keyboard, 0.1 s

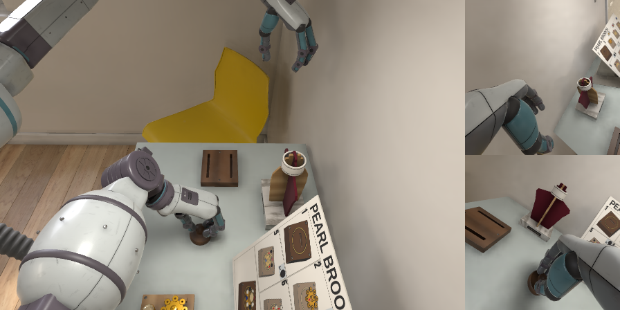R -65 669 378, 0 100 0, 100 0 2, 15, tips 22 38 154, 30 72 155, 6 74 154. L 135 386 696, 0 100 0, -88 0 47, 62, tips 21 -16 153, 30 -99 155, 6 -100 155. Camera 710, 2 73 68, 100 -2 0

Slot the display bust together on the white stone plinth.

R> x5 thumb 0 5 -1 index 0 4 -1 middle 0 -2 0
